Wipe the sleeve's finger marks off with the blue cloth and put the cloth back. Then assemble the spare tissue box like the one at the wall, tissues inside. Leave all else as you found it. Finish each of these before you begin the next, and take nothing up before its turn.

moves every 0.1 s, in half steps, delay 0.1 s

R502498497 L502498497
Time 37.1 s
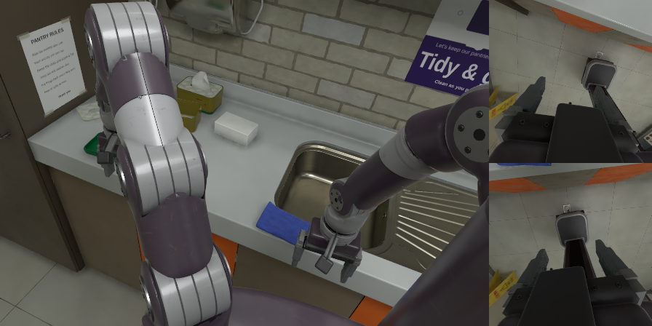C542 R555660348500600500596500471094e567541316 L444653398500600500596500471094e467546354

B501502499
B502507498
B504514496
R497500501 B507522494
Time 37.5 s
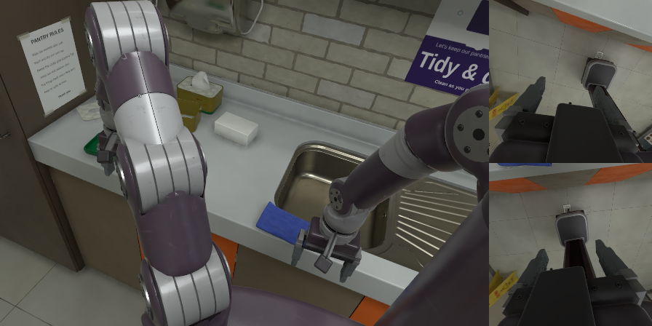C542 R554660348500600500595500470094e566541317 L444652399500600500595500470094e466547355

B509529492
B511536489
B514542488
B516547486
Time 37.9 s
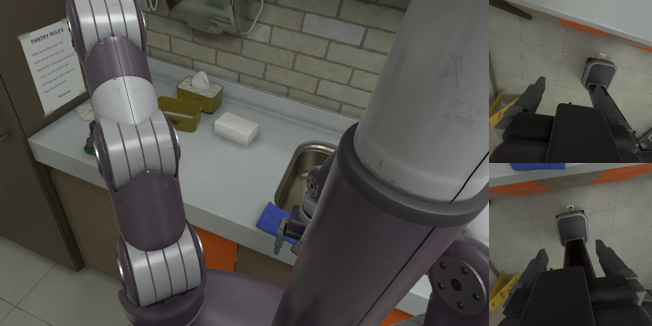C542 R544660356500600500595500468094e556541323 L435652410500600500595500467094e457547363

B517552485
B518557483
B519560482
B520563482
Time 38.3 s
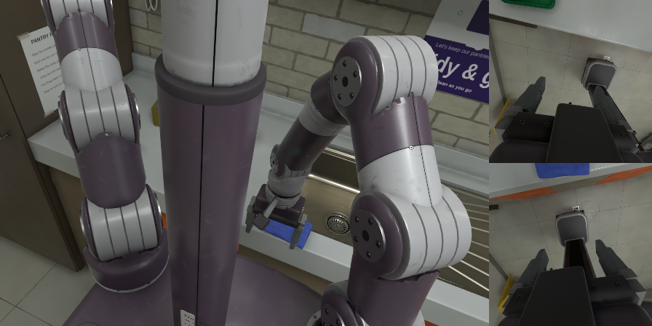C542 R528660369500600500593500463094e539541335 L422652428500600500593500463094e442547380

B521565482
B521566481
B521566480
B522565481
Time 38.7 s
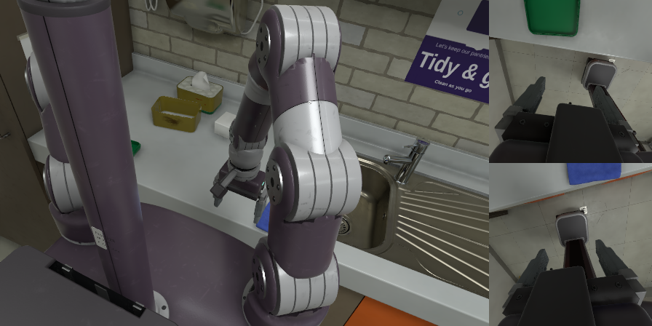C542 R508660387500600500591500458094e519541352 L406653452500600500591500458094e424547402

B521564482
B520561482
B519558482
L502496497 B518555484
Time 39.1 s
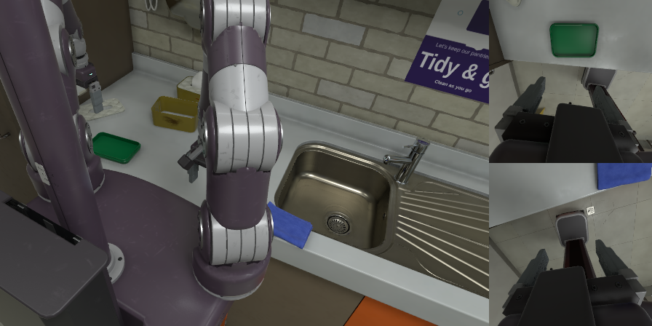C542 R491660405500600500588500453094e499541369 L392653475500600500588500453094e408546424

B516550486
B514545487
B512539489
B511533490
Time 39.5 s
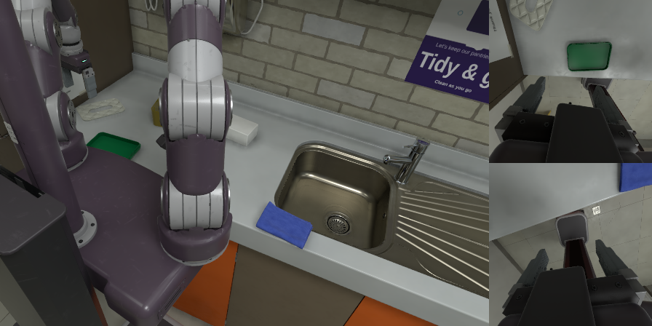C542 R479660419500600500586500449094e485541384 L383653494500600500586500449094e396546443

B508526492
B506518495
B504511497
hold
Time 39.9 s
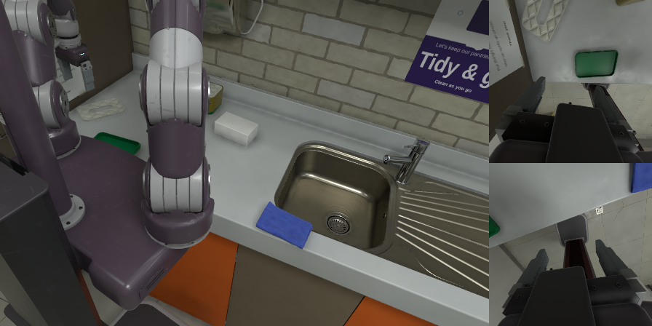C542 R473660427500600500585500447094e477541393 L378653503500600500585500447094e389546454

hold
hold
hold
hold
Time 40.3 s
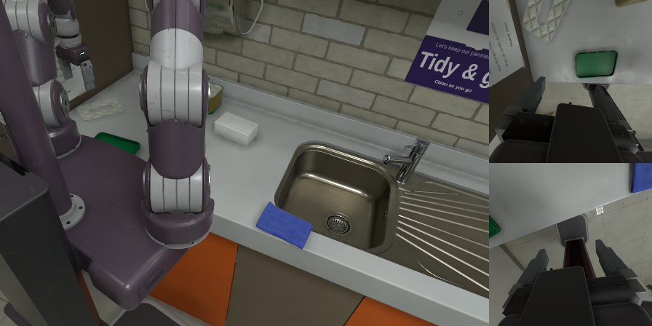C542 R473660426500600500585500447094e476541393 L379652503500600500585500447094e389546454

hold
hold
hold
L505496496500500500460
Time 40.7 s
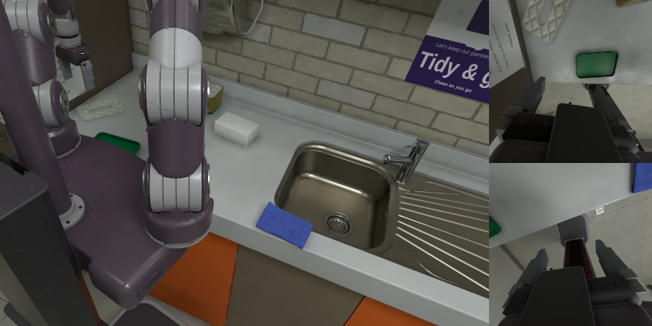C542 R473660427500600500585500447094e476541393 L378653503500600500585500447094e389547455

L513498501500506500460
L527498506500512500460
L550500513500524500475
L571500520500534500500
